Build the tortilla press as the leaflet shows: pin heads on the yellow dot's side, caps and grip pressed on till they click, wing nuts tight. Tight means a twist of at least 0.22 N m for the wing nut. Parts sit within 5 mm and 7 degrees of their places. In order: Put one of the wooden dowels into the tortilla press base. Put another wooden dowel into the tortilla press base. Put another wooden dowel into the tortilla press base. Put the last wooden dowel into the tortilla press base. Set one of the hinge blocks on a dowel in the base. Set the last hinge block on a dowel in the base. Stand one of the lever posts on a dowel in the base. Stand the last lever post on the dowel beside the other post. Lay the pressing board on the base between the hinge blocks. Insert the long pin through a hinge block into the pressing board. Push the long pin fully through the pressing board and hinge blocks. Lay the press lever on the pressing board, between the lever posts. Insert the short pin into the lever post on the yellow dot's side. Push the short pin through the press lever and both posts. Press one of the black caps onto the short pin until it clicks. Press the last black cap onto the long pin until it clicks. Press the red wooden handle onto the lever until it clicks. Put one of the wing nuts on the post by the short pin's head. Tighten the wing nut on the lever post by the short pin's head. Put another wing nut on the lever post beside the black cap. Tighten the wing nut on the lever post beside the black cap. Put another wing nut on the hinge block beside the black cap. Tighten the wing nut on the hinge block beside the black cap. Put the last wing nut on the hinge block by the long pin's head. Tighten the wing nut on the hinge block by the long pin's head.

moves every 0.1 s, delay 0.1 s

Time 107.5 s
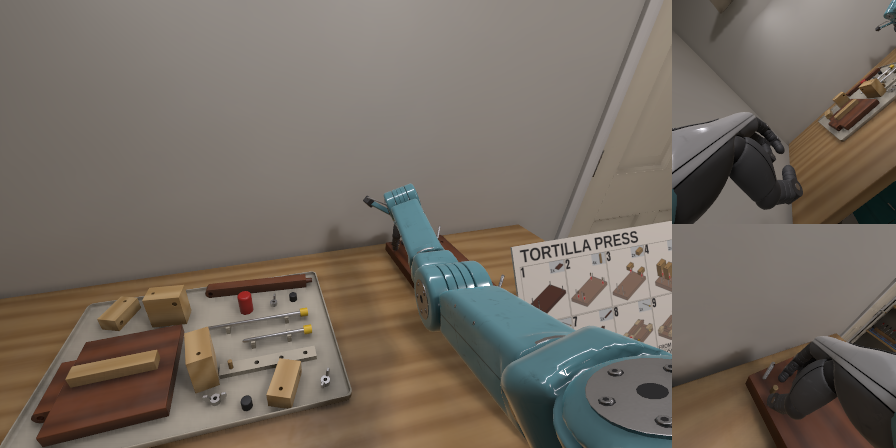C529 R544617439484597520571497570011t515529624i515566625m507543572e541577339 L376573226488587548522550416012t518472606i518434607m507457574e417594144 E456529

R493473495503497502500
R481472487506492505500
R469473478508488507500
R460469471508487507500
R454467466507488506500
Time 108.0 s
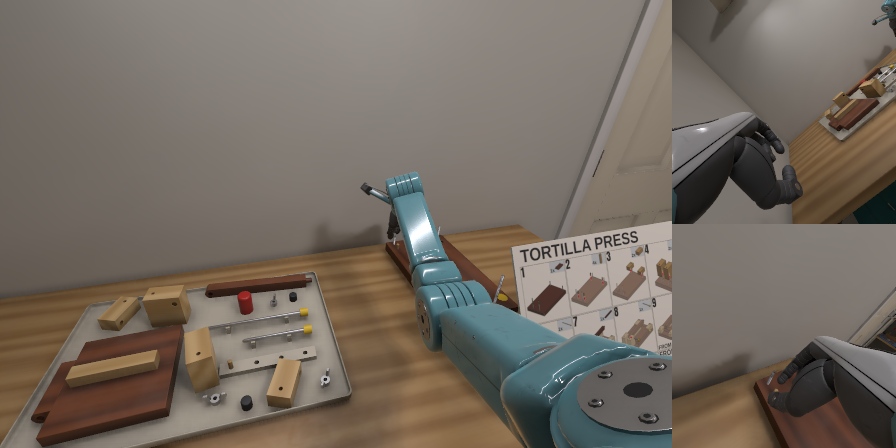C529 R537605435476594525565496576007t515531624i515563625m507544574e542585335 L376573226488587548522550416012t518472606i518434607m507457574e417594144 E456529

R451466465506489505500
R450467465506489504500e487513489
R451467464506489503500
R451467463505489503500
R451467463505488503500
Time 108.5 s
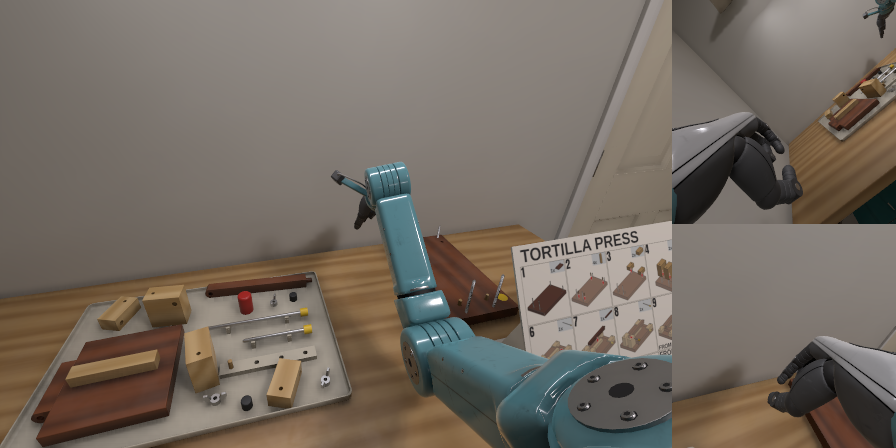C529 R512587417464588531549490587007t515531624i515563625m507544574e536595327 L376573226488587548522550416012t518472606i518434607m507457574e417594144 E456529

R451467462506488503500
R452468461506487502500
R452469460507485501500
R452469460508483500500
R453472461510479499500e488498497
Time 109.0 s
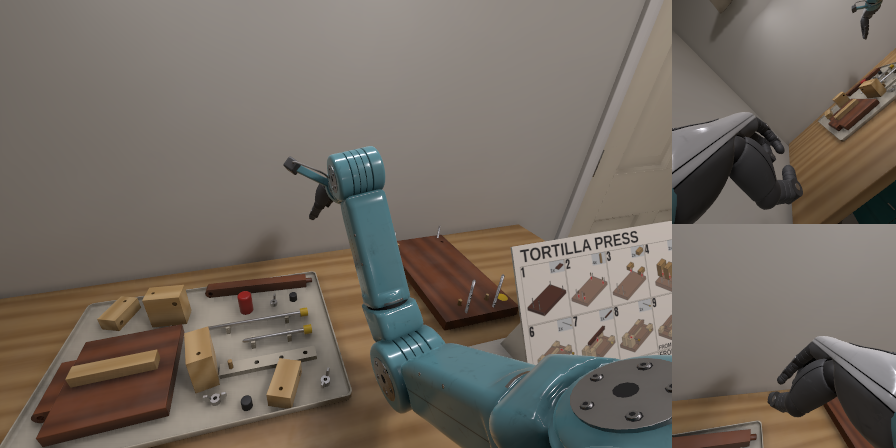C529 R487570397454583531529481594007t515531624i515563625m507544574e525595324 L376573226488587548522550416012t518472606i518434607m507457574e417594144 E456529

R454476464514473496500
R457484476517468493500
R462495499518465488500
R466503515516465483500
R467503516514467477500
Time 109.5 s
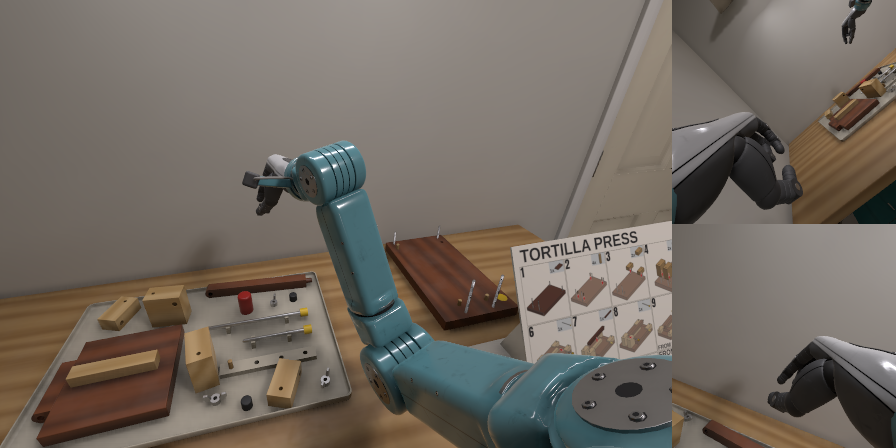C529 R464560383448581528479457588007t515531624i515563625m507544574e524594325 L376573226488587548522550416012t518472606i518434607m507457574e417594145 E456529

R473498499510472476500
R489492469504481479500
R505489445499489483500
R516489436496495487500
R520490436495498489500e506485510
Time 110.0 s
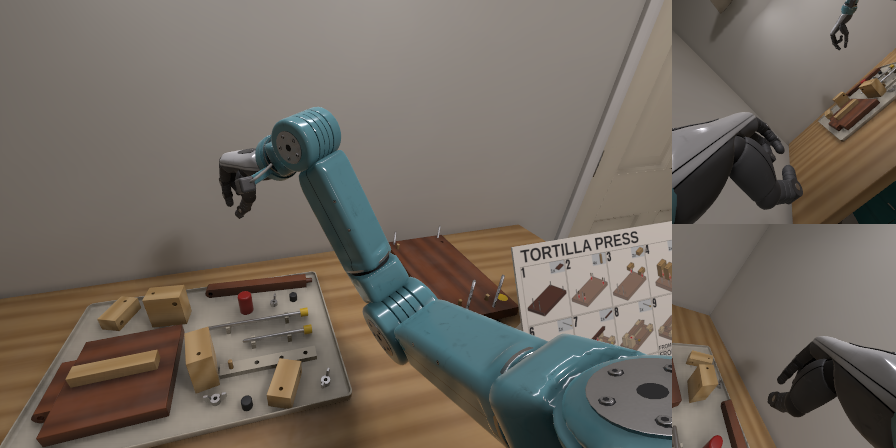C529 R456559374471593521431464563007t515531624i515563625m507544574e524582333 L376573226488587548522550416012t518472606i518434607m507457574e417594144 E456529

R522491436494500491500e520473519
R524491437493501491500e535454527
R524492440492502491500e541438527
R524494445490503490500e535432520
R522496452488505490500e522436510
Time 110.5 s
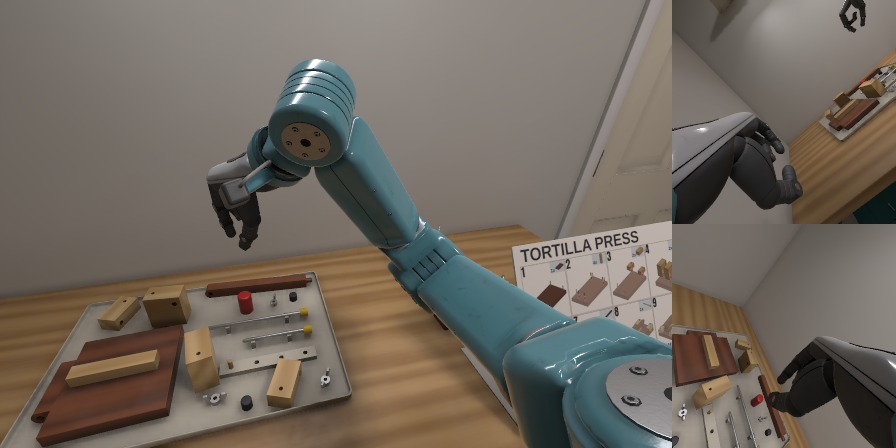C529 R468554341487598513426482565007t515531624i515563625m507544574e535564343 L376573226488587548522550416012t518472606i518434607m507457574e417594144 E456529

R517496464489506491500e512450504
R509497482492504495500e505472500
R502499495496502498500e502490500
hold
hold
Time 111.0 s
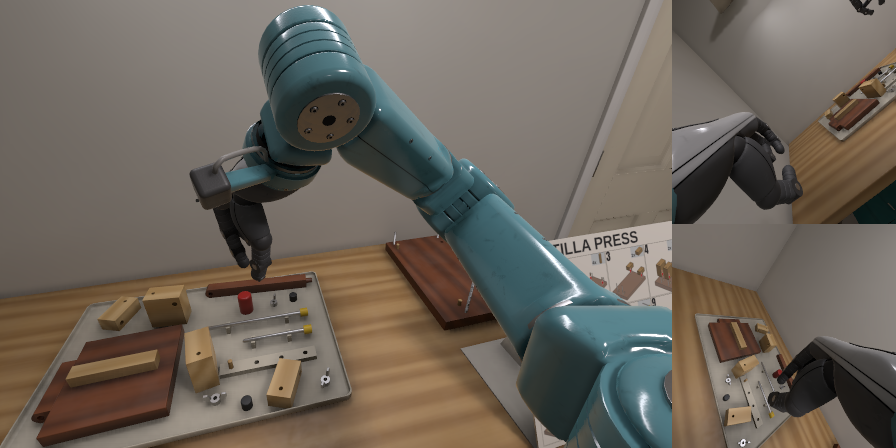C529 R475553325500600500429500571007t515531624i515563625m507544574e541544346 L376573226488587548522550416012t518472606i518434607m507457574e417594144 E456529

hold
B499497493
B497490479
R502500501 B494481462
B491475448
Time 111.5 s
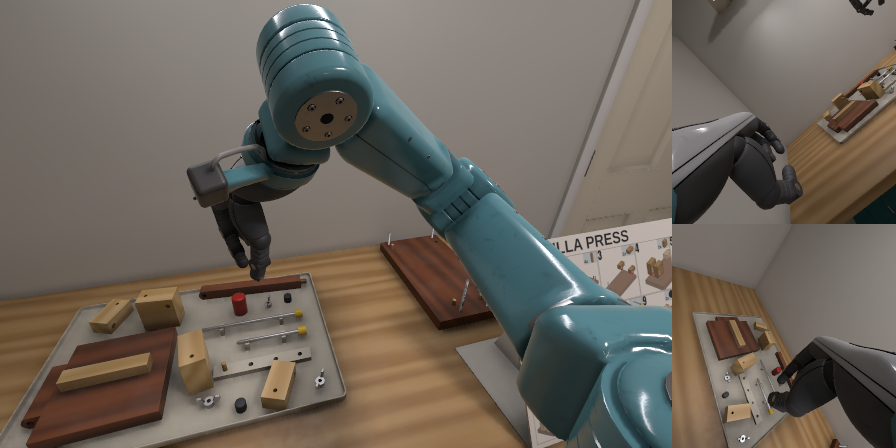C529 R475553325500600500429500571007t515531624i515563625m507544574e542543346 L376573226488587548522550416012t518472606i518434607m507457574e418594145 E456529

B489471438
B488469434
B489470436
B490473443
B492478455
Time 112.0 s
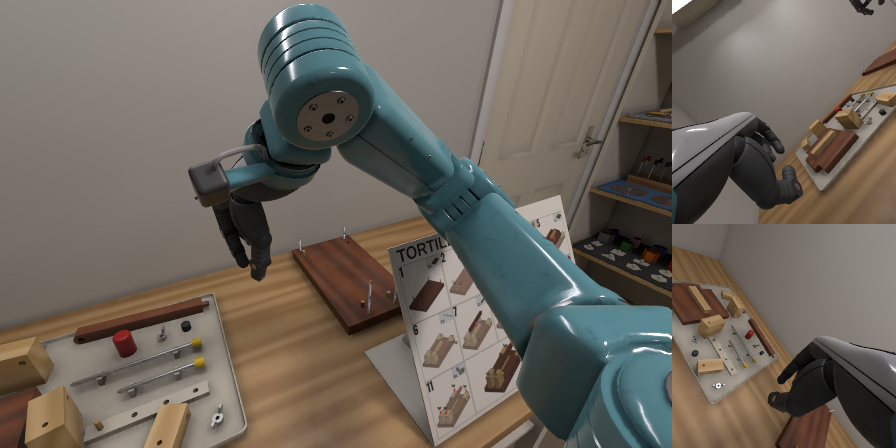C529 R475553325500600500429500571007t515531624i515563625m507544574e541543345 L375573226488587548522550416012t518472606i518434607m507457574e417594144 E456529

B495486470
B498494486
B501495489
B503489478
B505480461
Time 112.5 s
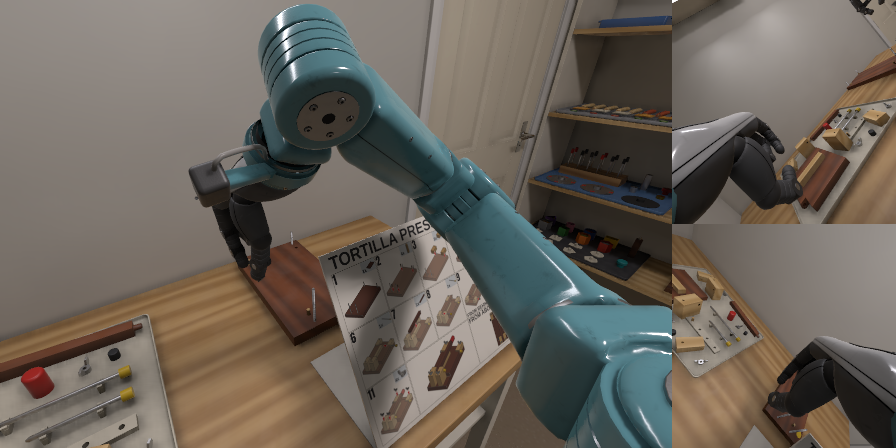C529 R475553325500600500429500571007t515531624i515563625m507544574e542544346 L376573226488587548522550416012t518472606i518434607m507457574e417594145 E456529

B506473447
B507468437
B507466434
B507467436
B506471443
